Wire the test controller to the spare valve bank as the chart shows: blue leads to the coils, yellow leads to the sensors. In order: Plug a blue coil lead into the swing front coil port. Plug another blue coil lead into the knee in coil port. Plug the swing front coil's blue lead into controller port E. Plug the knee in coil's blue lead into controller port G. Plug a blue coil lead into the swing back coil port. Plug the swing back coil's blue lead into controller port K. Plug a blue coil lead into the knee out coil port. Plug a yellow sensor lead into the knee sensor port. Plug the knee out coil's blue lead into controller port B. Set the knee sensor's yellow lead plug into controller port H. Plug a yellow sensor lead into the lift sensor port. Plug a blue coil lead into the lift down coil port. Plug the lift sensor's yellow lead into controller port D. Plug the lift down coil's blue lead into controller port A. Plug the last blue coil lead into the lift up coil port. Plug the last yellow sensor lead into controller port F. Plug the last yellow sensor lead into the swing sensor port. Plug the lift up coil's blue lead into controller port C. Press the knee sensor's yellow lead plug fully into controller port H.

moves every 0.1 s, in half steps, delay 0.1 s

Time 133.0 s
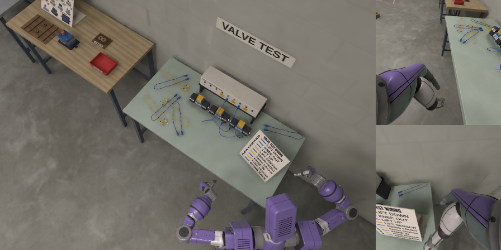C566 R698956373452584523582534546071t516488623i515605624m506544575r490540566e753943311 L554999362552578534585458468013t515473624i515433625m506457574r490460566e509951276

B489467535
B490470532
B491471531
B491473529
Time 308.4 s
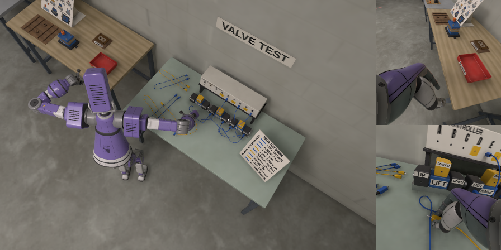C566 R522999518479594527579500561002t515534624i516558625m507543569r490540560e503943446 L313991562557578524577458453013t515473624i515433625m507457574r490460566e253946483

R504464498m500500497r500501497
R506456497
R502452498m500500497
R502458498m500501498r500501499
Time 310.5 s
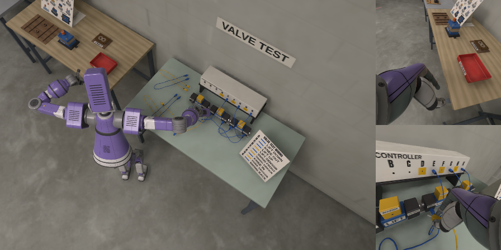C566 R548999507492594532600507506002t516535624i516558625m507545563r489543556e499919438 L313991562557578524577458453013t515473624i515433625m507457574r490460566e253946483

R576494478499556506500t502523491i504477490
R578506476499556506500
R574516478500556504500t503523491
R567532487500550504500i504478490
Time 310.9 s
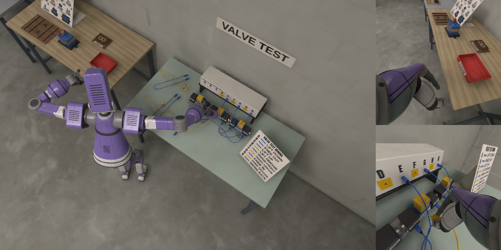C566 R564999502500594533593512466002t516535624i516558625m507545563r489543556e501925443 L313991562557578524577458453013t515473624i515433625m507457574r490460566e253946483

R556546496500542502500
R536548500500526502500
R517540504500512500500
R503530506t502519493i502480492
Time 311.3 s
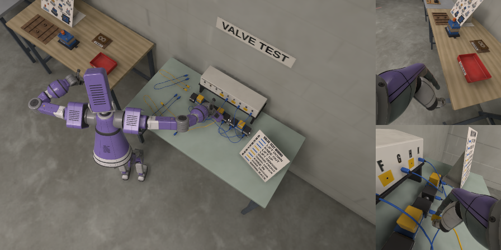C566 R576999500507594533579515440002t516535624i517558625m507545563r489543556e503941450 L313991562557578524577458453013t515473624i515433625m507457574r490460566e253946483

R493524511t502512496i501487495
R489518513t501509497i500490496
R486510516500500498500
R487504513
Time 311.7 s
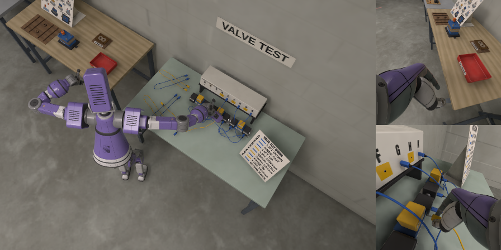C566 R575999502508594533578515439002t516534624i516558625m507545563r489543556e503945452 L313991562557578524577458453013t515473624i515433625m506457574r490460566e253946483

R489500511
hold
hold
hold
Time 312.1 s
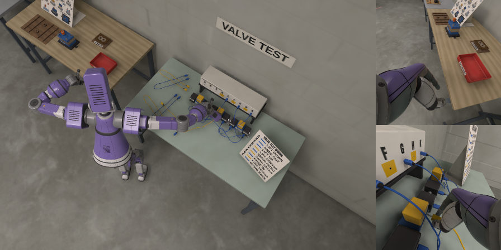C566 R573999504508594532578514439003t516534624i516558625m507545563r489543556e503946452 L313991562557578524577458453013t515473624i515433625m507457574r490460566e253946483

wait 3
R500498502496496502500
R500498504493492507500
R501498506493494507500
R501498506494496503500
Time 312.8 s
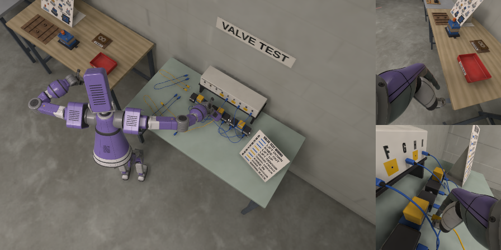C566 R573999504505595530579514441003t516534624i516558625m507545563r489543556e503947453 L313991562557578524577458453013t515473624i515433625m507457574r490460566e253946483

R503498506
R503500506
R505500508
R507500507
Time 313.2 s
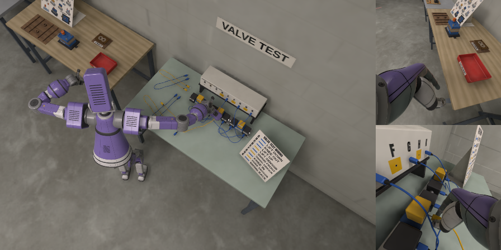C566 R573999506504596528580514442003t516534624i516558625m507545563r489543556e503949455 L313991562557578524577458453013t515473624i515433625m507457574r490460566e253946483

R505500506
R503500506
hold
Rt500511497
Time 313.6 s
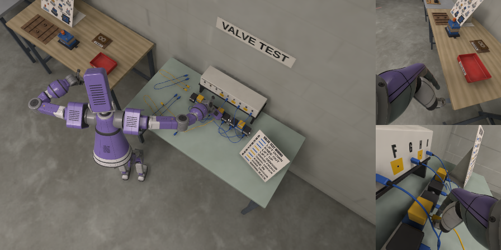C566 R574999507504596528580514442003t516534624i516558625m507545563r489543556e502950456 L313991562557578524577458453013t515473624i515433625m507457574r490460566e253946483

Rt501513496i502487496
Rt501515495i503485494
Rt502517494i503482493
Rt502522491i504477490
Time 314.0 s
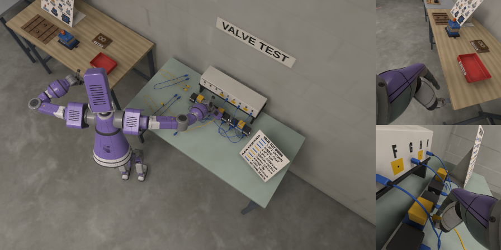C566 R574999507504596528580514442002t515535624i516559625m507545563r489543556e502950456 L313991562557578524577458453013t515473624i515433625m507457574r490460566e253946483

R503500506t503527488i505473487
R503500508502502500500t503527488i505472487
R503500512i504472486
R503500514500502500500
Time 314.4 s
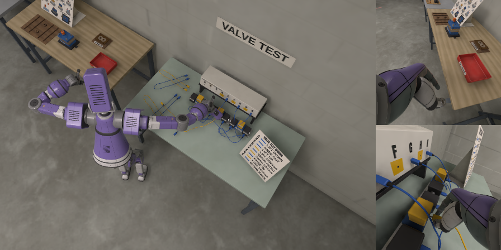C566 R575999507504596528580514441001t514536623i517559625m507545563r489543556e502951457 L313991561557578524577458453013t515473624i515433625m507457574r490460566e253946483

R504500516500502500500
R504500518502502500500
R506500519
R506500519
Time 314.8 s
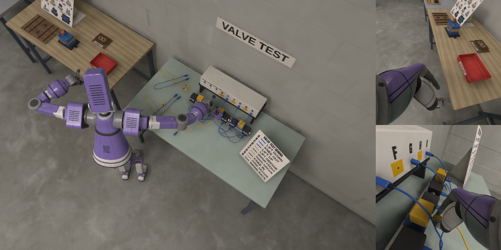C566 R575999508505596527578513439000t512537623i516559625m507545563r489543556e502953459 L313991561557578524577458453013t515473624i515433625m507457574r490460566e253946483

hold
R504500516
hold
hold
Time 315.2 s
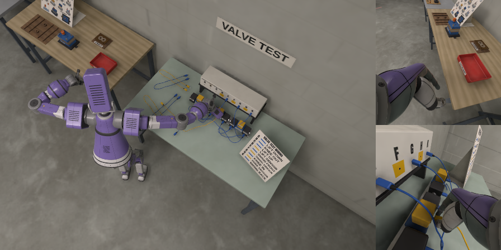C566 R576999509505596527578513439000t509537623i516559625m507545563r489543556e502954460 L313991561557578524577458453013t515473624i515433625m507457574r490460566e253946483

hold
hold
R499498508
R494498505
R494500503t508518494i504478491m500500502r501499502
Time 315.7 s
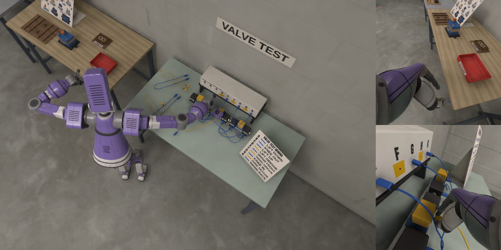C566 R576999509505596527578513439000t509537623i516559625m507545563r489543556e502954460 L313991561557578524577458453013t515473624i515433625m507457574r490460566e253946483

R496500502t506504499i501493497m500499507r501499505
R496500500502496500500t505493502i500504500r500500507
R493502495502494500500t505492502i499505500r500500507
R495502488500494500500t504492501i500505500m499500502r500499505
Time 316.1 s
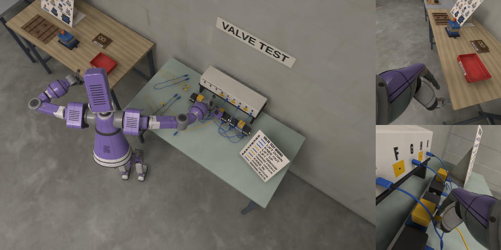C566 R575999509505596528579514440002t512535623i516561625m507544568r490542560e502952458 L313991561557578524577458453013t515473624i515433625m507457574r490460566e253946483

R494500485500496500500t501496500i499503500m499500502r500498504
Ri500501500
Rt499500500m500500502
Rm500500502
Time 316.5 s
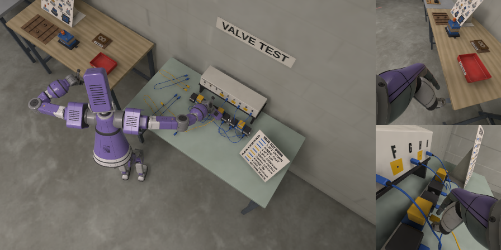C566 R574999506504596529581514442011t516528624i515565625m506544571r490540566e503949455 L313991561557578524577458453013t515473624i515433625m507457574r490460566e253946483

R500500500m500500502
hold
R496502502500508500500m500500501
R495502507500516500500t500503500i500497500m500499501
R497502506500512500500t500505500i500495500
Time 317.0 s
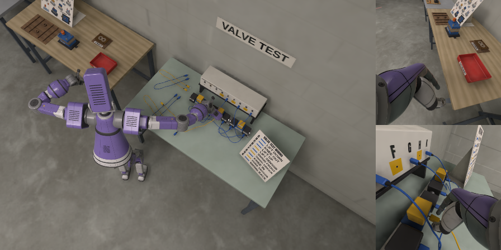C566 R574999506504596529579514441011t515528624i515565625m506544573r490540566e503950455 L313991561557578524577458453013t515473624i515433625m507457574r490460566e253946483

Rt500505500i500495500m500500501
Rt500505500i500495500
Rt500505500i500499500
Rt500505500
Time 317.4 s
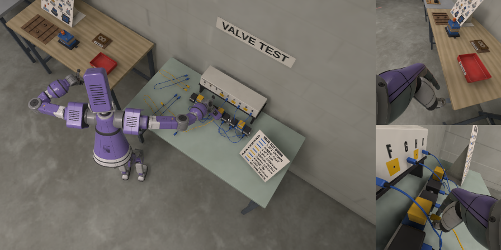C566 R574999507506596528576514436004t515534625i515561626m506544574r490540566e502951457 L313991562557578524577458453013t515473624i515433625m507457574r490460566e253946483

Rt500507498i501491498m500500499r500500499
Rt502517493i504479493m500500497r500500497
Rt503527488i506469487
Rt504529487i506468485m500500497r500500497
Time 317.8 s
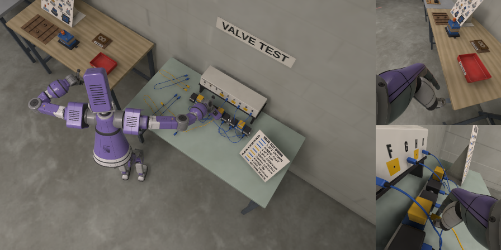C566 R574999507506596528576514437001t515536624i516560626m506544573r490540565e502951457 L313991562557578524577458453013t515473624i515433625m507457574r490460566e253946483

Rm500500497r500500497
R501500506m500500497
R501500508m500500497r500500497
R503498512m500500497r500501497
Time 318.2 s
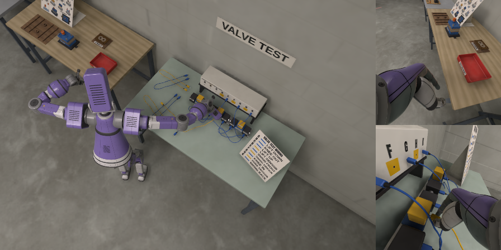C566 R574999507506596528576514436000t515536624i516559626m506544570r490540561e502951457 L313991562557578524577458453013t515473624i515433625m507457574r490460566e253946483

R504498516
R506500515m500500497r500501497
R506502517
R506502517
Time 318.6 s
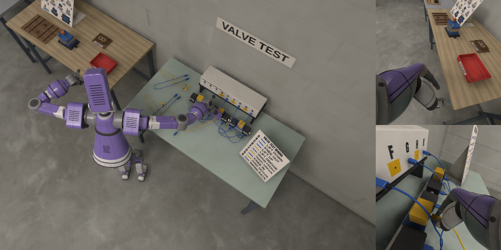C566 R574999508506596527576514436000t513537624i515560626m506544567r490541558e502953458 L313991561557578524577458453013t515473624i515433625m507457574r490460566e253946483

R506502517m500500497r500501499
hold
hold
hold
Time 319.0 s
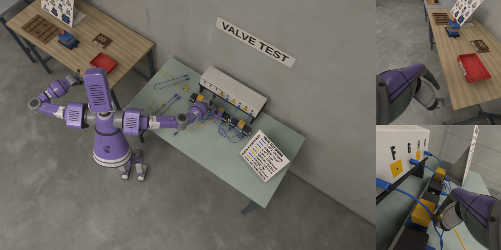C566 R575999509506596527576513436000t513538624i515560626m506544563r490542556e502954460 L313991561557578524577458453013t515473624i515433625m507457574r490460566e253946483

R501502510
R501504506m500501500r500501500
R500504502t504519492i504477490m500500502r500500502
R502502500t503502498i501494497m500499507r500499505
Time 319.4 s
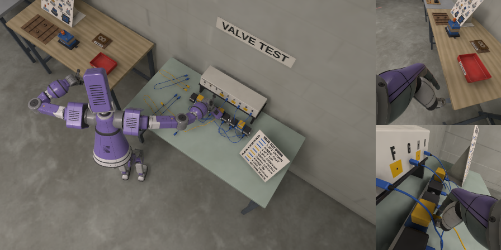C566 R575999508506596528576514436000t513537624i516560626m507545563r490543556e502954460 L313991561557578524577458453013t515473624i515433625m507457574r490460566e253946483

R502500502t502490500i499506499m500499510r500496508
R500494500t501489501i494508499m500501507r500498507
R487482495500498500500t501489501i497509500m500500505r500499505
R473466491502494500500t501495501i498505500
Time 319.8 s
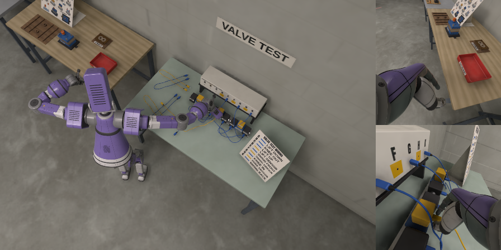C566 R575999508506596528576514437011t515528624i516565625m507544572r490540564e502953459 L313991562557578524577458453013t515473624i515433625m507457574r490460566e253946483

R451444495504482502500t500499500i499501500
R432430503506472503500i500499500
R415430511506464503500
R406436520509460505500e483404450
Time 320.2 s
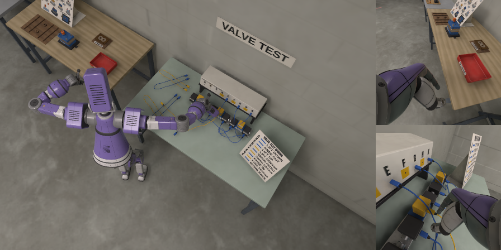C566 R564999508502595532584516448015t515526624i515568625m507543574r490540566e503937449 L313991562557578524577458453013t515473624i515433625m507457574r490460566e253946483

R400440527509458507500e481426456
R400444529509456507500
R403448532509456507500
R407452534507456509500
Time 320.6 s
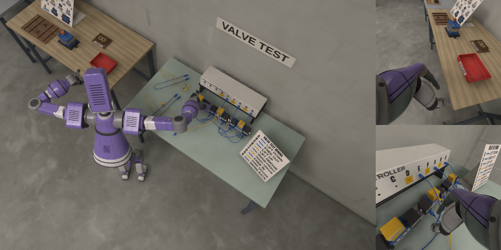C566 R543999513489593536595521477015t515526624i515568625m507543574r490540566e499920439 L313991562557578524577458453013t515473624i515433625m506457574r490460566e253946483

R407456538507454509500
R409464538507452509500
R410470540507454509500
R406474540507454509500
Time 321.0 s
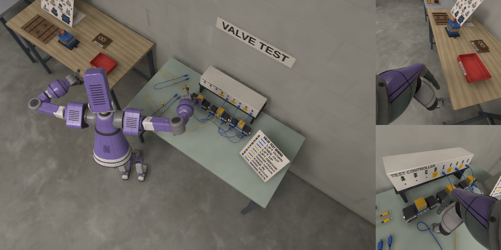C566 R523991521472590533596527510015t515526624i515568625m507543574r490540566e496913434 L313991562557578524577458453013t515473624i515433625m507457574r490460566e253946483

R404482542505454512500
R402486545505452512500
R402492545503452512500
R404494540503454512500
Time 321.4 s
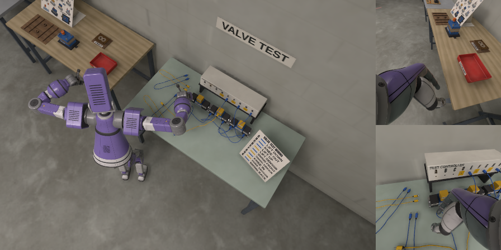C566 R502988529456586524585532541015t515526624i515568625m507543574r490540566e497915434 L313991562557578524577458453013t515473624i515433625m507457574r490460566e253946483

R400496543501452512500
R400500545501452510500
R404508546499454510500
R408512546499456512500
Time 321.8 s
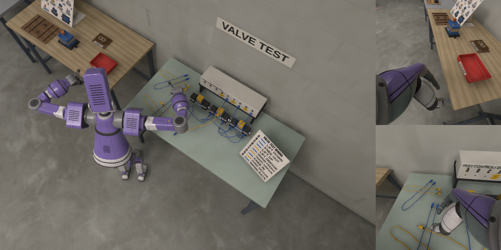C566 R481987537444583507564538567015t515526624i515568625m507543574r490540566e500924441 L313991562557578524577458453013t515473624i515433625m507457574r490460566e253946483

R424514540499464510500
R441514532499472506500
R458512523498480504500
R473510513500488502500
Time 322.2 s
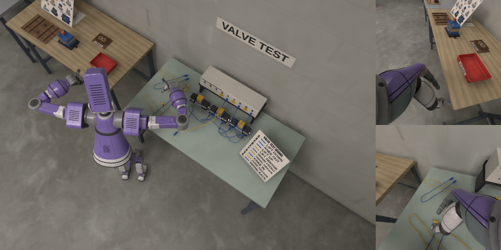C566 R465990544439579491543542580015t515526624i515568625m507543574r490540566e503942454 L313991562557578524577458453013t515473624i515433625m507457574r490460566e253946483

R486506505500494502500
hold
hold
hold
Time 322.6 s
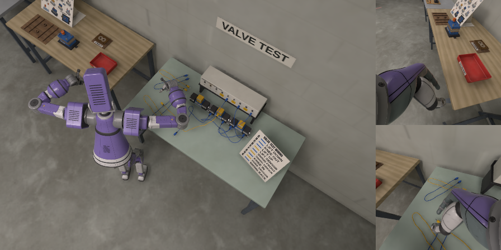C566 R463991545439578489539542582015t515526624i515568625m507543574r490540566e503946457 L313991562557578524577458453013t515473624i515433625m507457574r490460566e253946483

B500499500
B499495500
B497489500
B496484500
B495479500
